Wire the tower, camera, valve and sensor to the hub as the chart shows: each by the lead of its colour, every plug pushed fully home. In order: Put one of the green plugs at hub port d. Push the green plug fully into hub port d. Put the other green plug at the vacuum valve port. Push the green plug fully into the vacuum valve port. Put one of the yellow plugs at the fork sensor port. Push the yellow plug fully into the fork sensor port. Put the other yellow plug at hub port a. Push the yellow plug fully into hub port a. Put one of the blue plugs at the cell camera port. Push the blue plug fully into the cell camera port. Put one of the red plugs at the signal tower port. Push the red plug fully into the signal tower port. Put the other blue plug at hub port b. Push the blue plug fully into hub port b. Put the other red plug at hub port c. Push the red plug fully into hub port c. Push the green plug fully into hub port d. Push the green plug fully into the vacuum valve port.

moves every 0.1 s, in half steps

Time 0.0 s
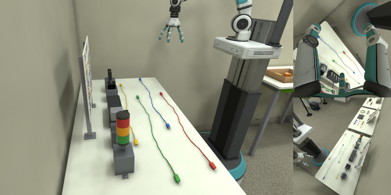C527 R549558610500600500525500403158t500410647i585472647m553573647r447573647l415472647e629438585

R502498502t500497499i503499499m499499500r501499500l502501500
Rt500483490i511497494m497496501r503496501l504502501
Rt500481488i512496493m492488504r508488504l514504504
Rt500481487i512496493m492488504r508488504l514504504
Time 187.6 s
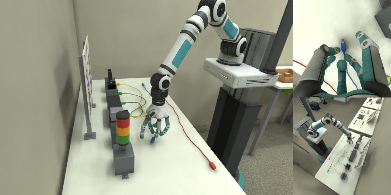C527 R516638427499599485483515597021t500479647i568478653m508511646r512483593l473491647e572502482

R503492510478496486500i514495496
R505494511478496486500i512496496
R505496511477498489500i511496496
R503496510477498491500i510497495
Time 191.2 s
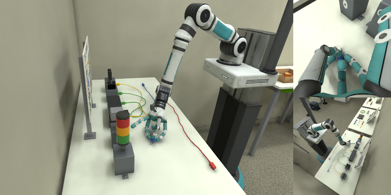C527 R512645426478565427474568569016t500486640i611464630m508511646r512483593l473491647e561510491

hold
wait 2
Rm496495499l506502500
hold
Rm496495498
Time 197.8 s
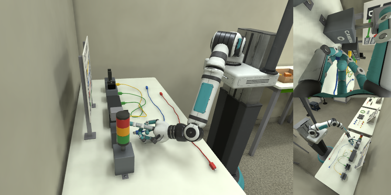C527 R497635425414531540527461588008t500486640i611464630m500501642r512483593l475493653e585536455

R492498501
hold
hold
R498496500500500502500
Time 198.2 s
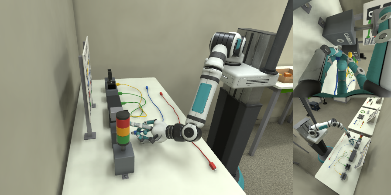C527 R496635425414531540528462588008t500486640i611464630m500501642r512483593l475493653e584536455

R494496499
R492498499500500502500
R492498499
R492498499500500502500
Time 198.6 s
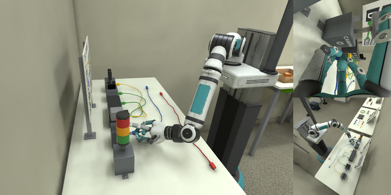C527 R494635424414530540528462588008t500486640i611464630m500501642r512483593l475493653e583538455

R492498499
R492498501500500502500
R492496501
R496498500498498502500
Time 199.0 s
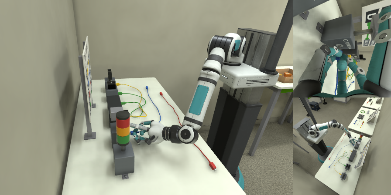C527 R492635423413529541529462588008t500486640i611464630m500501642r512483593l475493653e583540455

hold
R502498502500500500500
R502496504
hold
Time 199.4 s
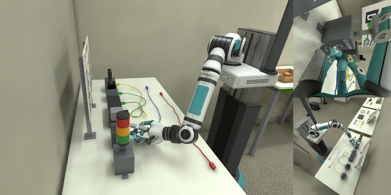C527 R492635423413529540528463588008t500486640i611464630m500501642r512483593l475493653e583540455

hold
R500498502
R498498500
R496496500
R496496500
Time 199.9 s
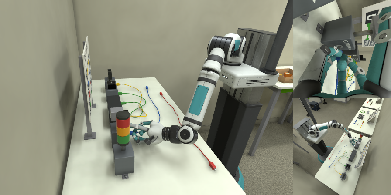C527 R492635423413529540528463588008t500486640i611464630m500501642r512483593l475493653e583540455

R496498500
hold
R496498502
R496496502
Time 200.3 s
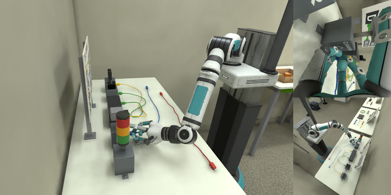C527 R491635423413529540528463588008t500486640i611464630m500502642r512483593l475493653e582541455

R496496502
R496496500
R496498500
R496498500
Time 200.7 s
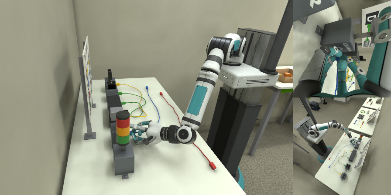C527 R490635423413529540528462588008t500486640i611464630m499502642r512483593l474494653e582541455

R496498500
R496496500
hold
R498496502
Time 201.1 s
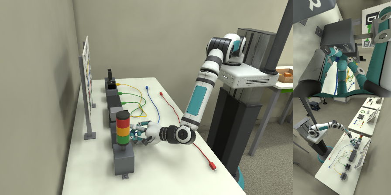C527 R489635422413529540528462588008t500486640i611464630m499501641r512483593l474494653e582542456

hold
hold
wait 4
R500498500498502502500
R500498500496502502500
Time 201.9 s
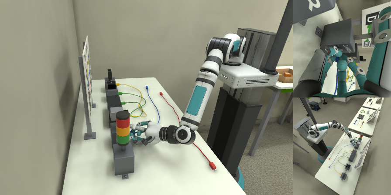C527 R489635422413529541529463588008t500486640i611464630m499501641r512483593l474494653e582542456

R500498500494502503500
R500498500494504505500
R500498500496504504500
R500498500496504502500
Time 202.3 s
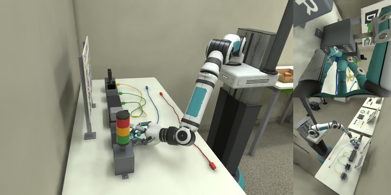C527 R489635422414528542532466589008t500486640i611464630m499501641r512483593l474495653e582544455

R500498500494504503500
hold
hold
R500498502498500502500
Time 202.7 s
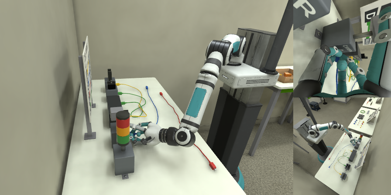C527 R489635422414528543534469589008t500486640i611464630m499501641r512483593l473495653e582545455

hold
hold
Rm505503504l496494500
Rm507505505l497491500
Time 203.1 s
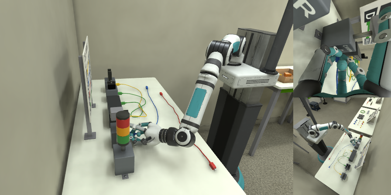C527 R489635422414528543534470589008t500486640i611464630m501502643r512483593l473492653e582545455

Rm509506505l497489499
Rm503503502l495495499
Rm498499499l494500499
Rl493503499
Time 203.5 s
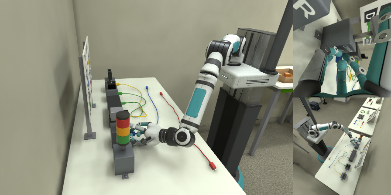C527 R489635422414528543534470589012t500486640i611464630m505505645r512483593l468486652e582545455

Rm497498498l493502499
Rl496501499
Rl499501498
Rl502501498
Rl503501498
Rl503501498
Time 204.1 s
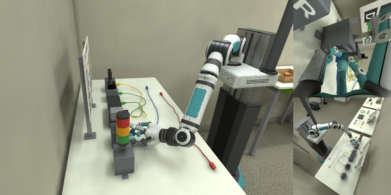C527 R489635421414528543534470589010t500486640i611464630m503504644r512483593l465489649e582545455

R502496500l503501497
R509490491500498500500l503501498
R518484484498496500500
R527482491494492499500
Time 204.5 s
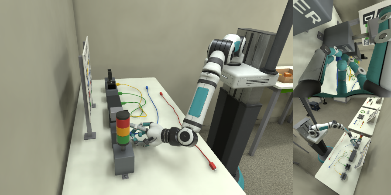C527 R491634419413528541532471590010t500486640i611464630m503504644r512483593l469490647e583544455

R533486504490488497500
R530488513481484496500
R526492513473484497500
R520494514469488496500
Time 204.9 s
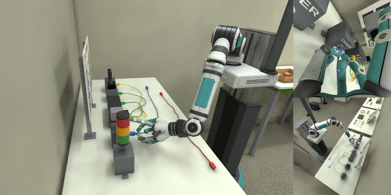C527 R497632420410535526521484596010t500486640i611464630m503504644r512483593l469490647e585529456

R518494512469490494500
R515492510469492492500
R515492510467494490500
R513494511467498490500
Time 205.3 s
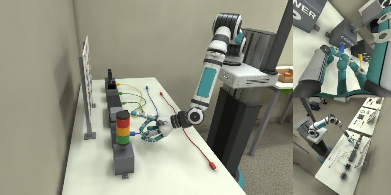C527 R500631422412545511516507599010t500486640i611464630m503504644r512483593l469490647e585518460

R509494509468498488500
R509494509470500487500
R507492509468502488500
R505494509468502486500
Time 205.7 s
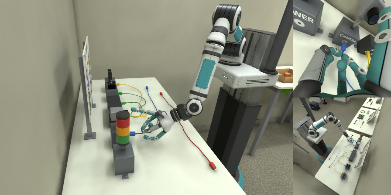C527 R502631423416554500518528594010t500486640i611464630m503504644r512483593l469490647e585510465

R505494509470504485500
R504494514472506485500
R504494514472506485500
R502494514472508485500
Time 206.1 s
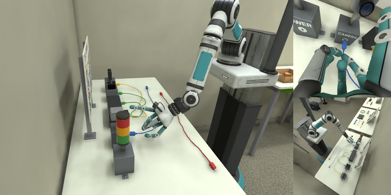C527 R503631425422562491526545586010t500486640i611464630m503504644r512483593l469490647e583503470

R502494516474508485500
R502492516476508485500
R502494518480508484500
R500496514482508486500
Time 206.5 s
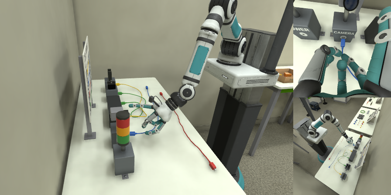C527 R503630427429569485536555575010t500486640i611464630m503504644r512483593l469490647e582499475

R500496514484508488500
hold
R500496504496502498500
hold
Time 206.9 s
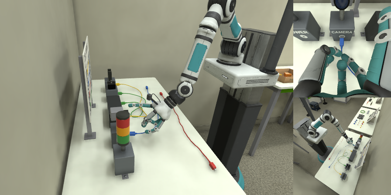C527 R503630428431571483541557571010t500486640i611464630m503504644r512483593l469490647e581497477

R500498504500500500500
R502498504
Rt500490501m503505501l507502500
hold
R500498502t500478510m503505501l507502500
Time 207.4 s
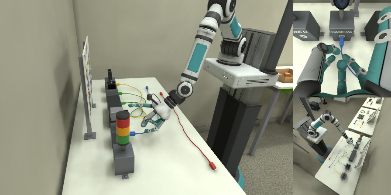C527 R503630428432571483541557571019t500478641i611464630m505507644r512483593l474491647e581497477

Rt500474509m504505500
Rt500474507m504505500
Rt500475503m504505500
Rt500474501m505506502
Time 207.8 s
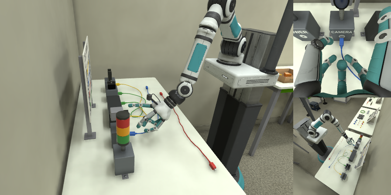C527 R503630428432571483541557571045t500445651i611464630m509513644r512483593l476492647e581497477

Rt500474498m505507502
Rt500474496m505506502
Rt500475493m503504501
Rt500477491
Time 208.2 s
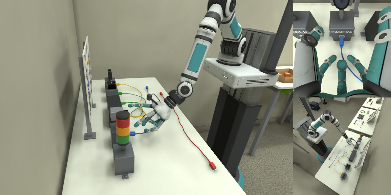C527 R503630428432571483541557571072t500413646i611464630m514519646r512483593l477492647e581497477

Rt500479490
Rt500480489
Rt500485492
Rt500489493
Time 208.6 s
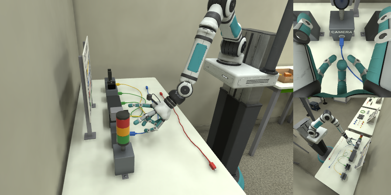C527 R503630428432571483541557571088t500389634i611464630m514519647r512483593l477492647e581497477

Rt500492494
Rt500492494
hold
Rt500495496
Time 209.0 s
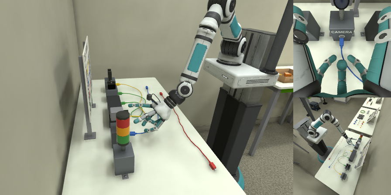C527 R503630428432571483541557571094t500380628i611464630m514519647r512483593l477492647e581497477

R496502500t500495496
R488508499t500495495
R482514498
R479516496t500499499
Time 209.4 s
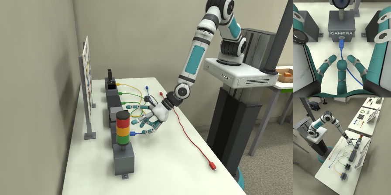C527 R500632428432571483541557571096t500376624i611464630m514519647r512483593l477492647e579500477

R479516496t500499499
R479516496
R481514496
R484512498
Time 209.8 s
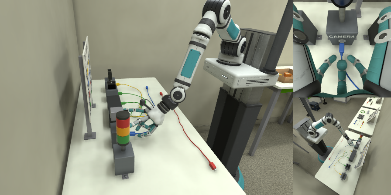C527 R495636426432571483541557571097t500375622i611464630m514519647r512483593l477492647e576504475

R492506501
hold
hold
hold
Rm496495500l506502500
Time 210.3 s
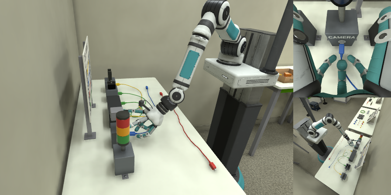C527 R494637426432571483541557571097t500375622i611464630m514519647r512483593l477492647e575505475

hold
hold
Rm496495500l506502500
Rm497495500l506502500
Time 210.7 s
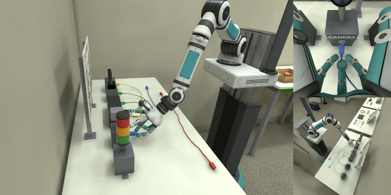C527 R494637426432571483541557571093t500375622i611464630m510514647r512483593l483494647e575505475

Rm497495500l506502500
Rm497495499l506502499
Rm496495499l506502499
Rm496495498l507502498
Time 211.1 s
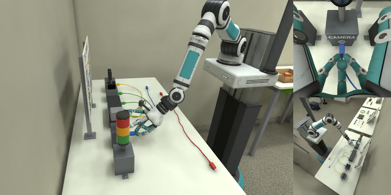C527 R494637426432571483541557571088t500375622i611464630m506508646r512483593l490497647e575505475

Rm497496499
Rm497497499l505502498
Rm496495498l506502497
R500498502m494494496l508503495
R498498500m493492494l510504494
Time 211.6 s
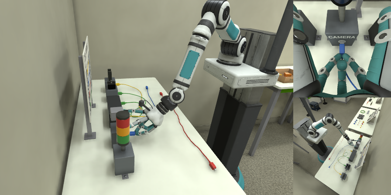C527 R495637426432571483541557571087t500375622i611464630m505507647r512483593l492497647e575505475

R496498498m492491493l511505493
R494496501
R494496501m492491493
R494496501
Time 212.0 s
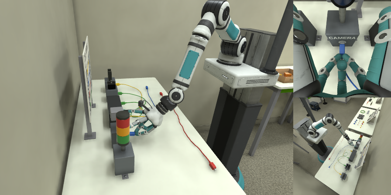C527 R494637426432571483541557571087t500375622i611464630m504507647r512483593l492498647e575506475

R492496501
R490496501
hold
R490496499m500495497l506499497
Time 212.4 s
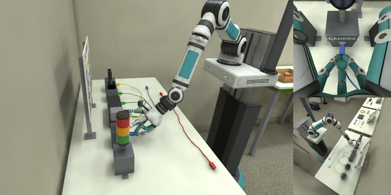C527 R493637426432571483541557571087t500375622i611464630m504508647r512483593l491499647e575506475

R490494499m501493496l509499495
R488494499m502491496l511498494
Rm501488494l513497493
R488496499m499485493l514497492
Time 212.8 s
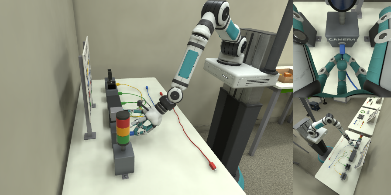C527 R493636426432571483541557571088t500375622i611464630m507507647r512483593l493497646e575506475

R486496498l514497492
R486496498
R486496498
R484496498
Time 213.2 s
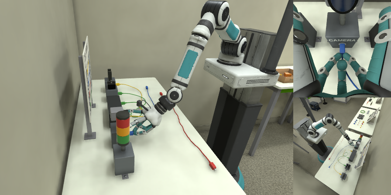C527 R493637425432572483542556571088t500375622i611464630m508505646r512483593l494495646e575506475

R482496498
R479496496
R477496497
R477496497m495499498l501504499
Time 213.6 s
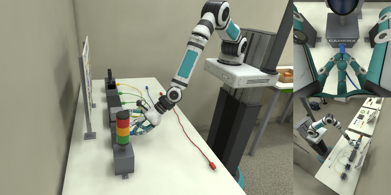C527 R492636425432572483542556571088t500375622i611464630m507506647r512483593l493496646e574506476

R475496497m491497497l502506499
R477498497m490495495l505507498
Rm493492495l507503497
Rm497488494l511499496
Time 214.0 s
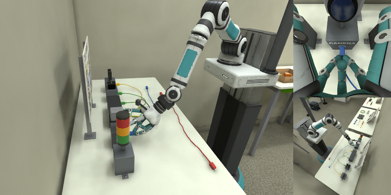C527 R491635425432571483541557571089t500375622i611464630m502512648r512483593l488502648e574506476

Rm500484493l514495493
hold
R482500498
hold
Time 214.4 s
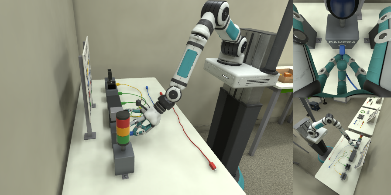C527 R492636425433572483542556571088t500375622i611464630m504510647r512483593l490499647e574506476

R479496496
R479494496
hold
hold
R484498498
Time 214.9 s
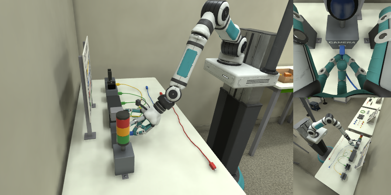C527 R492636425433572483542556571088t500375622i611464630m504510647r512483593l490499647e574506476

R486498498
R490500499
R492500499
R494500501
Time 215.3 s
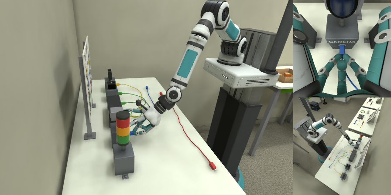C527 R492636425432572483542556571088t500375622i611464630m505508647r512483593l491497647e574506476

R496500500
R498500502
R500500502
R502500502m495498498l504505498
